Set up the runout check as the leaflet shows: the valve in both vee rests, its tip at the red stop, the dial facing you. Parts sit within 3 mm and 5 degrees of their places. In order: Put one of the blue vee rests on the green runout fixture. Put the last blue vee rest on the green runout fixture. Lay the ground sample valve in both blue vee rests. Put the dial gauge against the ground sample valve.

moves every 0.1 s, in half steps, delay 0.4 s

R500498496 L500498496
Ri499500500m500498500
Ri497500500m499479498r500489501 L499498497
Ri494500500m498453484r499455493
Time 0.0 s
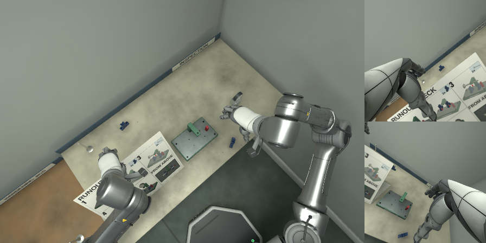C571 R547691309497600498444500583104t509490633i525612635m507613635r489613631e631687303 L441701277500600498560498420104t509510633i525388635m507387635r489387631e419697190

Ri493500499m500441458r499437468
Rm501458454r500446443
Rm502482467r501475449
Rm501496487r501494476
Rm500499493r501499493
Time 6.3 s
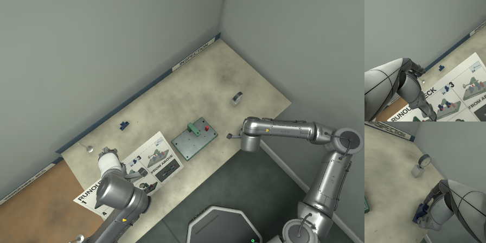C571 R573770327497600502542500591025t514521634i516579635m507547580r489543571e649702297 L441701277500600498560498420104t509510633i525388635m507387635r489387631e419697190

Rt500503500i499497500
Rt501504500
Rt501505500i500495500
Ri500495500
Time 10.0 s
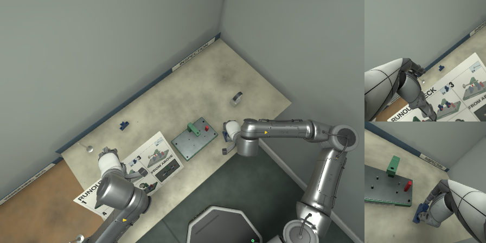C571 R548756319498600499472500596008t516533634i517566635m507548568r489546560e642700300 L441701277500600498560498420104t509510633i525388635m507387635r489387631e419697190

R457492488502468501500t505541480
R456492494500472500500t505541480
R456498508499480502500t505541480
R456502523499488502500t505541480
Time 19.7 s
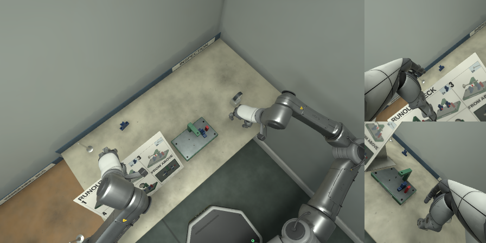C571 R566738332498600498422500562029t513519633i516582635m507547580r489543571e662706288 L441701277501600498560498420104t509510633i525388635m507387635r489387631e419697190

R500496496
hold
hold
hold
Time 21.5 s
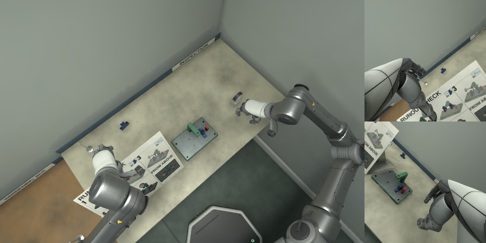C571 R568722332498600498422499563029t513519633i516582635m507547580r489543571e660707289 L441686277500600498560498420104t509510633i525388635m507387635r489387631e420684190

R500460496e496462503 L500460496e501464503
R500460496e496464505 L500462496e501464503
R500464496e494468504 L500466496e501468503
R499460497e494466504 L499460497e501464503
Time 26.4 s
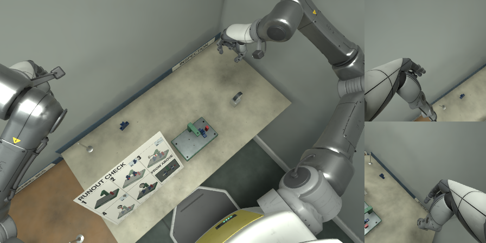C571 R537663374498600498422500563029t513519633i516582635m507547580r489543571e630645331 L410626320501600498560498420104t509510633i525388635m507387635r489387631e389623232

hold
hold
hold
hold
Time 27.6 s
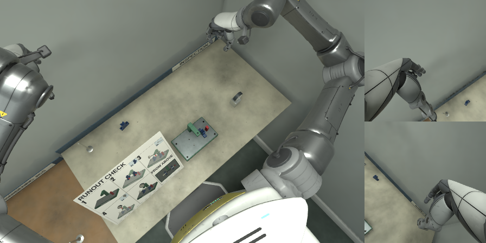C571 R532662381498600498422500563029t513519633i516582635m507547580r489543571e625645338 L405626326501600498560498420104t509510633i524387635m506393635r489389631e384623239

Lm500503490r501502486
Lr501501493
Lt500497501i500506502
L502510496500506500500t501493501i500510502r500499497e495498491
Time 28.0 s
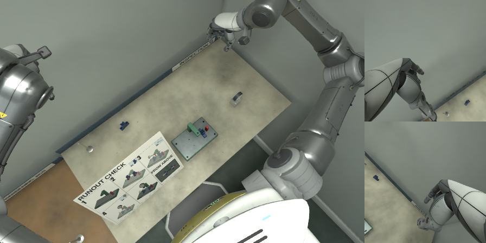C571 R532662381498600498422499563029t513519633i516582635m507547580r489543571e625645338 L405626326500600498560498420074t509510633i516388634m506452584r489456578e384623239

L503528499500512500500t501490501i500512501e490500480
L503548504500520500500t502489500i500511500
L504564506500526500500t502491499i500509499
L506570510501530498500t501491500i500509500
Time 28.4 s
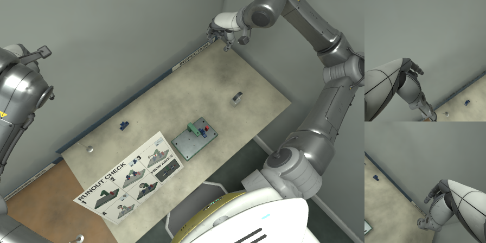C571 R532662381498600498422499563029t513519633i516582635m507547580r489543571e625645338 L405626326500600498560498420071t509509633i516391635m506453581r490457572e383622238

L508570511501530498500t501491500i500510500
L511568510501530498500t501495500i500505500
L512568508503532499500t501497500i500504500
L510570507503532499500t501497500
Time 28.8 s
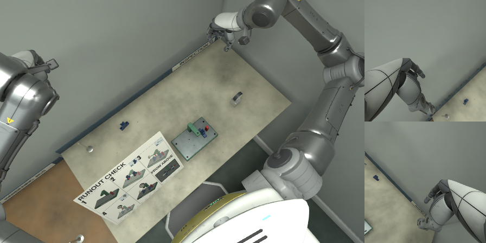C571 R532662381498600498422499563029t513519633i516582635m507547580r489543571e625645338 L406639328500600497544498410048t511494634i516407635m506453581r489456572e381629234

L505572507500530500500
L505572509500530500500
L508572511501530498500t500497500
L509572509501530498500t500496500i500506500m501500499r500500499
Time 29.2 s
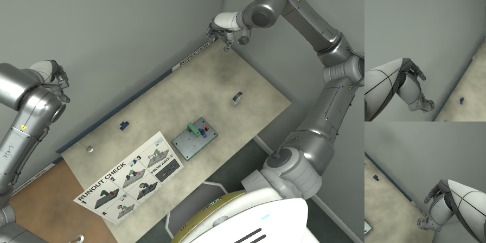C571 R532662381498600498422499563029t513519633i516582635m507547580r489543571e625645338 L408652331499600498525498403040t512489634i516413635m506453581r489456572e380639232

L508572506501530498500t500502500i500500499
L506572505502530501500t500499500i500499500
L508572506502532501500
L507570508501530498500t500499500r500500501
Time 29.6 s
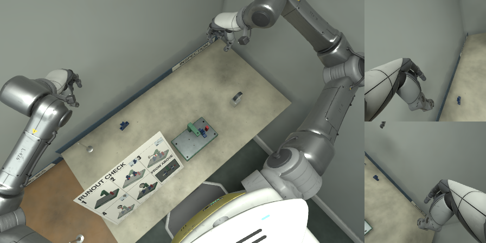C571 R532662381498600498422499563029t513519633i516582635m507547580r489543571e625645338 L409668333499600497503497400036t513486634i516414636m506453581r489456572e380649231

L506568510501530498500
L508570511500530500500
L511570510500530500500
L509570509500530500500
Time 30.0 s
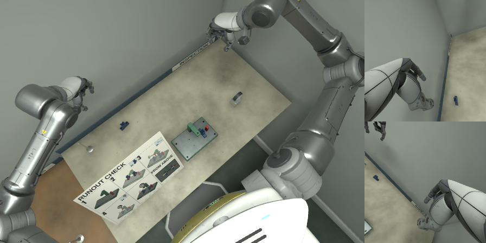C571 R532662381498600498422499563029t513519633i516582635m507547580r489543571e625645338 L411685336499600498477498403035t513484634i516414636m507453580r489456571e382657230

L509568509503530499500
L509570509503530499500
L510568507500530500500
L508556506500524500500
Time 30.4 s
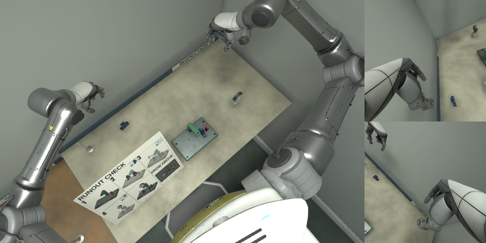C571 R532662381498600498422499563029t513519633i516582635m507547580r489543571e625645338 L412699338498600498459497409035t513485634i516414636m507453580r489456572e385663233

L505538503502516501500
L503520499502510501500
hold
L500498496500500500500
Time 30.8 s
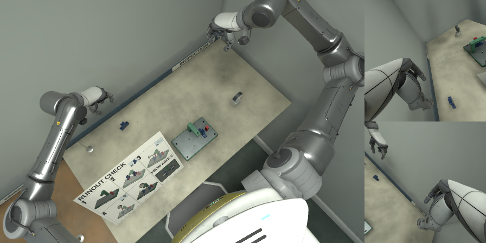C571 R532662381498600498422499563029t513519633i516582635m507547580r489543571e625645338 L414714341498600498439498420035t513485634i516414636m507453580r489456572e389669237

hold
hold
Le492470507
Le480436508
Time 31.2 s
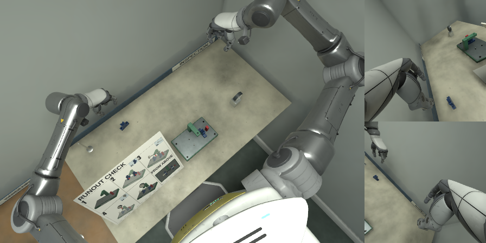C571 R532662381498600498422499563029t513519633i516582635m507547580r489543571e625645338 L414718341498600499435498424035t513485634i516414636m507453580r489456572e390670238

Le478418509
Le484418514
Le491418518
Le498420523
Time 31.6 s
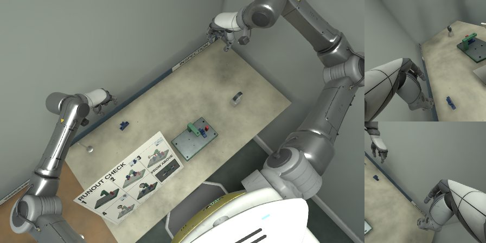C571 R532662381498600498422499563029t513519633i516582635m507547580r489543571e625645338 L415718341498600499435498424035t513485634i516414636m507453580r489456572e388663238

Le504422524
Le509428527
Le515432532
Le515456525
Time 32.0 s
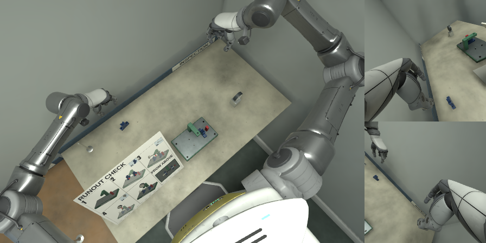C571 R532662381498600498422499563029t513519633i516582635m507547580r489543571e625645338 L415718341498600499435498424035t513485634i516414636m507453580r489456572e385645241

hold
hold
hold
hold
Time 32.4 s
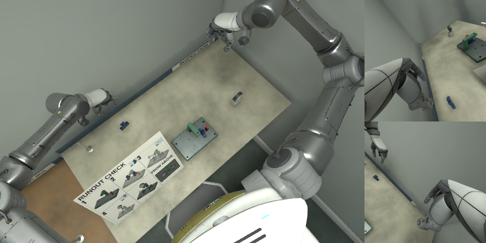C571 R532662381498600498422499563029t513519633i516582635m507547580r489543571e625645338 L414718341498600499435498424035t513485634i516414636m507453580r489456572e387631246

L500512496
L501528494
L502548496
L501560498
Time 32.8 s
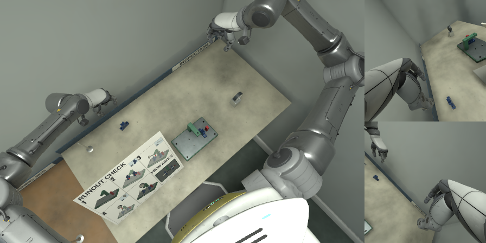C571 R532662381498600498422499563029t513519633i516582635m507547580r489543571e625645338 L414718341498600499435498424035t513485634i516414636m507453580r489456572e387631246

L499568497e514550518
L499568497
L500568496
L500566496
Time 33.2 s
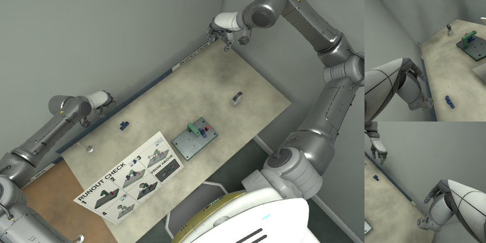C571 R533662381498600498422499563029t513519633i516582635m507547580r489543571e625645338 L415725341498600499435498424035t513485634i516414636m507453580r489456572e388637247

L498556495
L500540496e516534512
L499520497
hold
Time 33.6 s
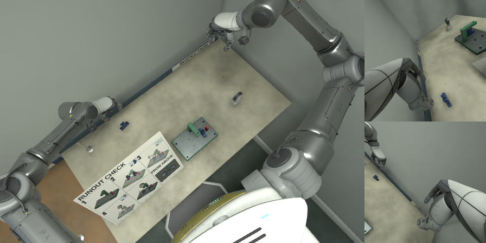C571 R532662381498600498422499563029t513519633i516582635m507547580r489543571e625645338 L414742341499600498435498424035t513485634i516414636m507453580r489456572e390648249

hold
hold
hold
hold
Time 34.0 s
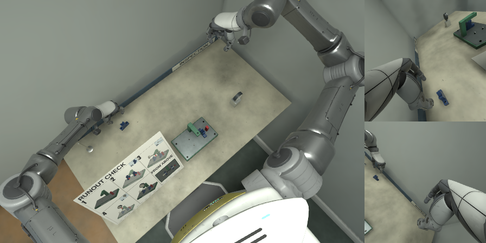C571 R532662381498600498422499563029t513519633i516582635m507547580r489543571e625645338 L414748341498600499435498424035t513485634i516414636m507453580r489456572e392652250

L501496494
hold
hold
hold
L500508496
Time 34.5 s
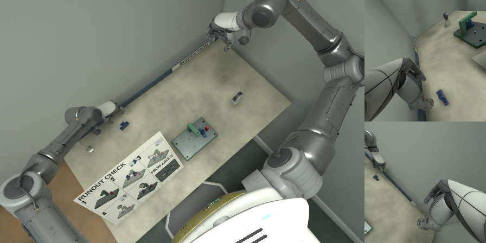C571 R532662381498600498422499563029t513519633i516582635m507547580r489543571e625645338 L414748341498600499435498424035t513485634i516414636m507453580r489456572e392652250

L500522496
L502538496
L501546498
L502552496
L499552497
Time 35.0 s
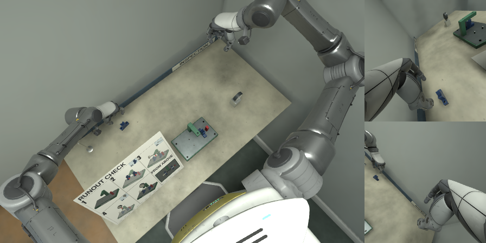C571 R532662381498600498422499563029t513519633i516582635m507547580r489543571e625645338 L414751341498600499435498424035t513485634i516414636m507453580r489456572e392654250

L500544496e525540512
L502530496
L502514496
hold
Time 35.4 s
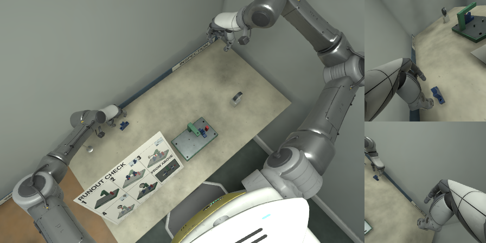C571 R532662381498600498422499563029t513519633i516582635m507547580r489543571e625645338 L414762341499600498435498424035t513485634i516414636m507453580r489456572e396663251

hold
hold
L501502498t500498500i500504500
L501508498t501496500i500505500
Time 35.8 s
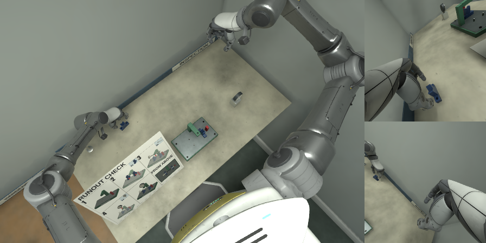C571 R532662381498600498422499563029t513519633i516582635m507547580r489543571e625645338 L414766341498600499435498424035t513485634i516414636m507453580r489456572e398666252

L502514496i500505500
L503518495i500504500
L503516495t501497500i500503500
L501510494
L501504494t500501500
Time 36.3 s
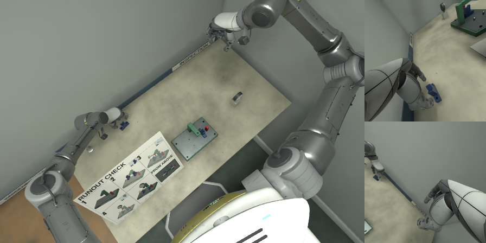C571 R532662381498600498422499563029t513519633i516582635m507547580r489543571e625645338 L414767341498600499435498424031t513482634i516418636m507453580r489456572e399668252

L500500496t500494499i500507499m500500499r500500499
Lt500499500i500501500m499500500
Lt500497500i500502500
Lt500501500i500501500
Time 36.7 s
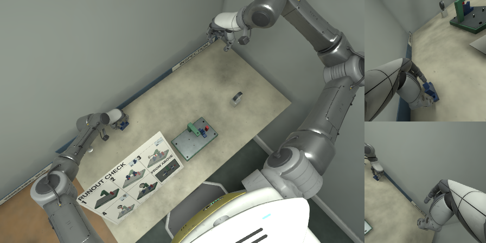C571 R532662381498600498422499563029t513519633i516582635m507547580r489543571e625645338 L415770341498600499435498424026t514479634i516421636m507453580r489456572e400670252

Lt501497500i500505500m500500501r500500501
Lt501496500
Li500504500
Lt501496500i500505500
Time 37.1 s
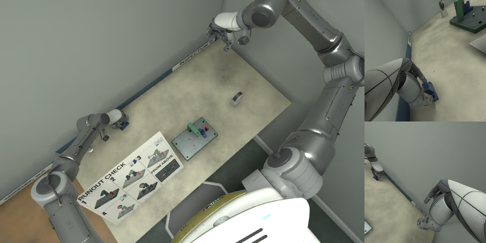C571 R532662381498600498422499563029t513519633i516582635m507547580r489543571e625645338 L415771341498600499435498424022t514477634i517425635m506453580r489456571e400671252

Li500505500
Lt501497500i500505500
Lt501497501i500501500
Lt501497501
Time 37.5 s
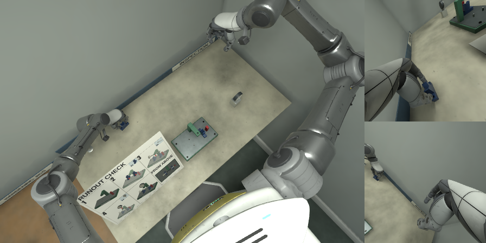C571 R532662381498600498422499563029t513519633i516582635m507547580r489543571e625645338 L415771341498600499435498424015t515472634i517430636m507453580r489456572e400671252

Lt500501500i500502499
Lt501485495i502518494m500500498r500500498
Lt503469488i505533486m500500496r500500497
Lt505457480i508541478r500500497
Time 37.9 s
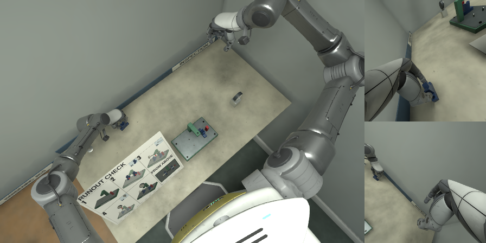C571 R532662381498600498422499563029t513519633i516582635m507547580r489543571e625645338 L415770341498600499435498424012t515470635i517431636m507453580r489456572e400671252

Lt505458480i508539478m500500497r500500497
Lt506457479i507539477m500500497r500500497
Lt505458480m500500497r500500497
Lt505458480m500500497r500500497
Lt505458480m500500497r500499497
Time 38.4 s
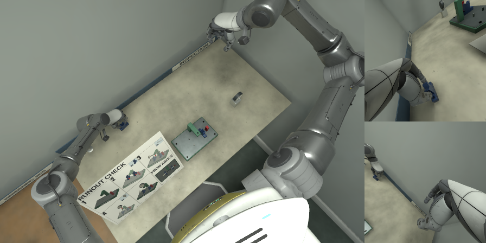C571 R532662381498600498422499563029t513519633i516582635m507547580r489543571e625645338 L415771341498600499435498424008t515469634i518435635m507453577r489456568e400671252

Lt505458480m500500497r500499497
Lt505458480m500500497r500499497e504520495
L502494496t505458480m500500497e503526488
L500480496t505458480m500499497r500499498
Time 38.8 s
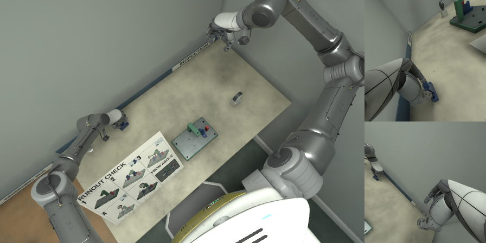C571 R532662381498600498422499563029t513519633i516582635m507547580r489543571e625645338 L415771341498600499435498424008t515468634i517435635m507453573r489456565e400671252

L499460497t505458480
L501436498t505458480r500499499
L506420496t505458480m500499499
L509410500500498500500t505458480
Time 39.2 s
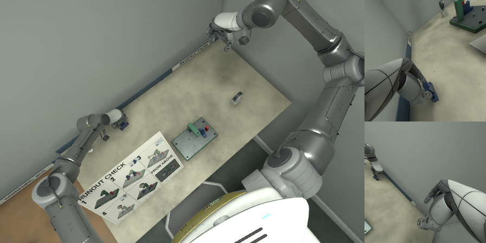C571 R532662381498600498422499563029t513519633i516582635m507547580r489543571e625645338 L415770341498600499435498424008t515468634i517435635m507453570r489455562e400673250

L515414501500496500500t505458480e478438500
L529422505500490500500t505458480
L542430509499486497500t505458480
L554434513499484497500t505458480
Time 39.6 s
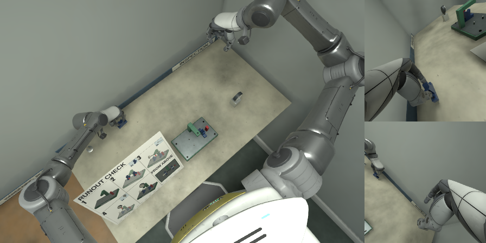C571 R532662381498600498422499563029t513519633i516582635m507547580r489543571e625645338 L415757341498600499435498424009t515468634i517435635m507451568r489454560e393662247

L558436513500482500500t505458480
L562436515500480500500t505458480
L565436514501478498500t505458480
L563438513501478498500t505458480
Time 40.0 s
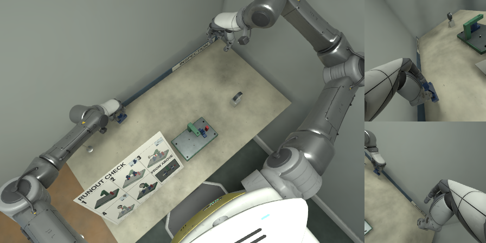C571 R532662381498600498422499563029t513519633i516582635m507547580r489543571e625645338 L424740343498600499443498418009t515468634i517435635m507451567r489454560e390649249

L562438515500480500500t505458480
L563438517500480500500t505458480
L565440518501480498500t505458480e522490528
L567446513501478498500t505458480
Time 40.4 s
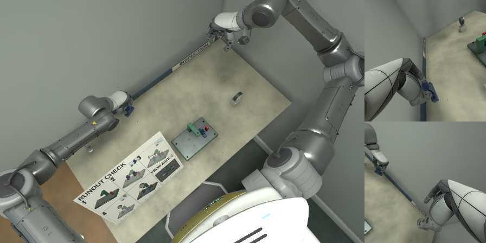C571 R533662381498600498422499563029t513519633i516582635m507547580r489543571e625645338 L435728347498600498454498411009t515468634i517435635m507451567r489454560e391642252

L566454506500476500500t505458480
L571468492500474500500t505458480
L574482481502472501500t505458480
L578492472502468501500t505458480
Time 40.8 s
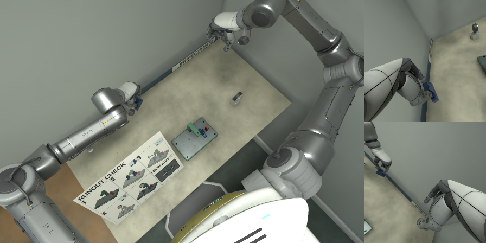C571 R532662381498600498422499563029t513519633i516582635m507547580r489543571e625645338 L451715352499600498470498405009t515468634i517435635m507451567r489454560e395640257

L582492469500468500500t505458480e541522538
L585494468500468500500t505458480
L584496470500468500500t505458480
L584500470500468500500t505458480
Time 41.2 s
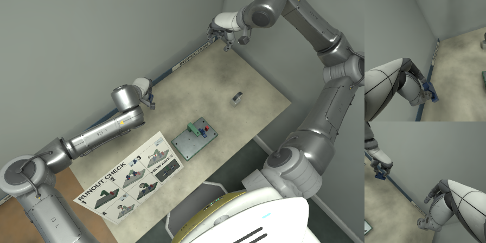C571 R532662381498600498422499563029t513519633i516582635m507547580r489543571e625645338 L467710349499600498491498400009t515468634i517435635m507451567r489454560e401644262

L584500470499468502500t505458480e572516549
L580502468499468502500t505458480
L573508464499468502500t505458480e575504543
L560520456498470499500t505458480
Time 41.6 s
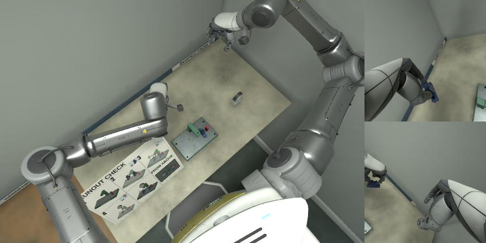C571 R533662381498600498422499563029t513519633i516582635m507547580r489543571e625645338 L485710344500600499515499401009t515468634i517435635m507451567r489454560e411649271

L544530446500470500500t505458480e552526521
L532542435499472502500t505458480
L523552431499474502500t505458480
L519554434498474499500t505458480e533544501
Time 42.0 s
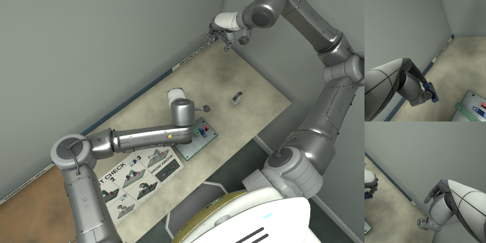C571 R533662381498600498422500563029t513519633i516582635m507547580r489543571e625645338 L500712337501600498537498407009t515468634i517435635m507451567r489454560e425652279

L516554436498474499500t505458480e534518508
L513542446497480501500t505458480e531494513
L509530460499486502500t505458480e524486514
L502514477499492502500t505458480
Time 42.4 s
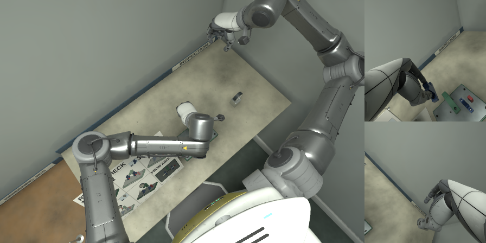C571 R532662381498600498422499563029t513519633i516582635m507547580r489543571e625645338 L506721326501600499553499415009t515468634i517435635m507451567r489454560e433662280

L499504488t505458480
Lt505458480
Lt505458480
L499498497t505458480
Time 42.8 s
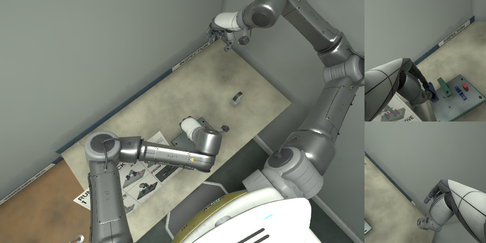C571 R533662381498600498422499563029t513519633i516582635m507547580r489543571e625645338 L508730316501600499564499423009t515468634i517435635m507451567r489454560e438661282

L499508497t505458480
L501522498t505458480
L501536498t505458480e508514497
L499548497t505458480i508540477
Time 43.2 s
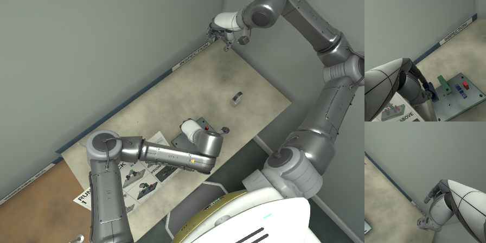C571 R532662381498600498422499563029t513519633i516582635m507547580r489543571e625645338 L508730316501600498565498424009t515468634i517435635m507451567r489454560e438661282

L496552498t505458480
L497554496t505458480
L500552496t505458480e510526494
L500554496t505458480
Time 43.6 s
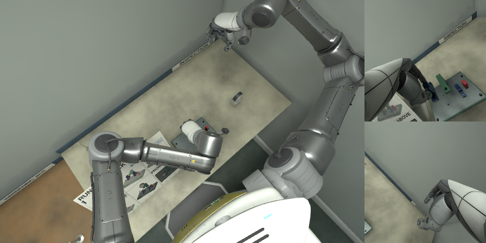C571 R533662381498600498422499563029t513519633i516582635m507547580r489543571e625645338 L508736316500600498565498424009t515468634i517435635m507451567r489454560e439664281

L499552497t505458480
L499550497t505458480e505538485
L499538497t505458480e504540482
L500528496t505458480
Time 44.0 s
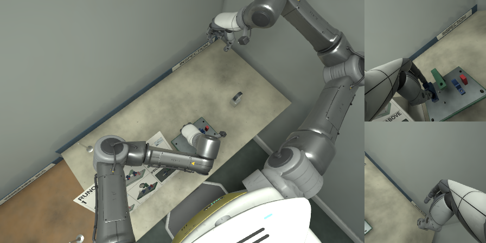C571 R532662381498600498422499563029t513519633i516582635m507547580r489543571e625645338 L508748316500600498565498424009t515468634i518435635m507451567r489454560e441671279

L500514496t505458480
Lt505458480
L499498497t505458480
Lt505458480
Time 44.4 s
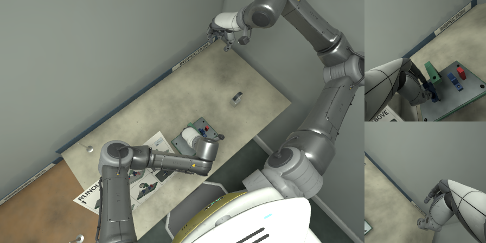C571 R532662381498600498422499563029t513519633i516582635m507547580r489543571e625645338 L508759316500600498565498424009t515468634i518435635m507451567r489454560e442678276

Lt505458480
Lt505458480
Lt505458480e500508496
L499498497500496500500t505458480
L498500499500494500500t505458480e502522487
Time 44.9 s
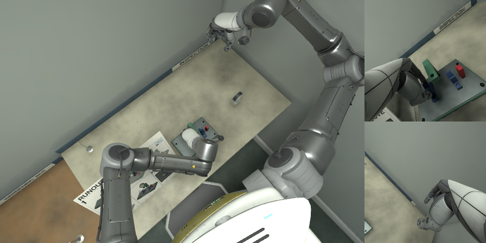C571 R533662381498600498422499563029t513519633i516582635m507547580r489543571e625645338 L508760316501600498565498424009t515468634i518435635m507451567r489454560e442679276

L500500500501494498500t505458480
L499502497500494500500t505458480e503526486
Lt505458480
Lt505458480
